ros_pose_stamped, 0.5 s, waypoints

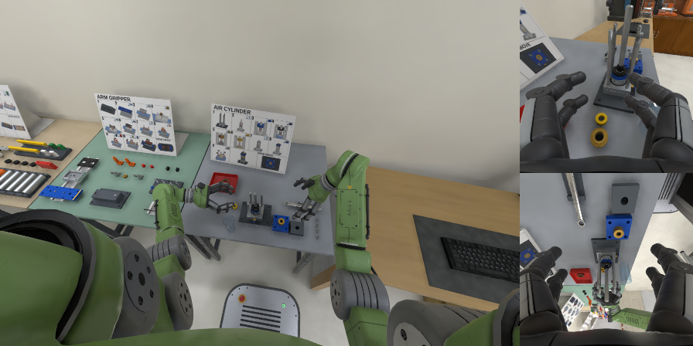R 456 -91 180, 0 41 -91, -100 0 0, 119, tips 18 -68 146, 18 68 147, -18 68 147, -18 -68 147. L 469 191 105, 21 -94 -27, -98 -22 0, 56, tips 18 37 146, 18 -35 146, -18 -35 146, -18 35 146. Base. Camera 105 12 822, 58 8 -81, 14 -99 0
right_pose: {position: {x: 0.4563, y: -0.0907, z: 0.1796}, orientation: {x: -0.692, y: 0.691, z: 0.147, w: 0.147}}
right_gripper: {position: 0.1195}
right_thumb: {thumb_x: 0.0181, thumb_y: -0.0677, thumb_z: 0.1462}
right_index: {index_x: 0.0184, index_y: 0.0678, index_z: 0.1469}
right_middle: {middle_x: -0.0184, middle_y: 0.0679, middle_z: 0.1465}
right_ring: {ring_x: -0.0184, ring_y: -0.0681, ring_z: 0.1466}
left_pose: {position: {x: 0.4687, y: 0.1909, z: 0.1047}, orientation: {x: 0.624, y: -0.498, z: 0.471, w: 0.376}}
left_gripper: {position: 0.0557}
left_thumb: {thumb_x: 0.0184, thumb_y: 0.0365, thumb_z: 0.1463}
left_index: {index_x: 0.0184, index_y: -0.0352, index_z: 0.1460}
left_middle: {middle_x: -0.0184, middle_y: -0.0347, middle_z: 0.1460}
left_ring: {ring_x: -0.0184, ring_y: 0.0353, ring_z: 0.1463}
base: {forward: 0.0000, left: 0.0000, turn_left: 0.000}

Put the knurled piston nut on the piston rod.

right_pose: {position: {x: 0.4565, y: -0.0910, z: 0.1795}, orientation: {x: -0.692, y: 0.691, z: 0.147, w: 0.146}}
right_thumb: {thumb_x: 0.0180, thumb_y: -0.0677, thumb_z: 0.1462}
right_index: {index_x: 0.0184, index_y: 0.0674, index_z: 0.1469}
right_middle: {middle_x: -0.0184, middle_y: 0.0674, middle_z: 0.1473}
right_ring: {ring_x: -0.0184, ring_y: -0.0674, ring_z: 0.1471}
left_pose: {position: {x: 0.4728, y: 0.2237, z: 0.0602}, orientation: {x: 0.640, y: -0.470, z: 0.492, w: 0.358}}
left_gripper: {position: 0.0405}
left_thumb: {thumb_x: 0.0184, thumb_y: 0.0276, thumb_z: 0.1450}
left_index: {index_x: 0.0184, index_y: -0.0236, index_z: 0.1449}
left_middle: {middle_x: -0.0184, middle_y: -0.0233, middle_z: 0.1449}
left_ring: {ring_x: -0.0184, ring_y: 0.0236, ring_z: 0.1450}
base: {forward: 0.0000, left: 0.0001, turn_left: 0.000}
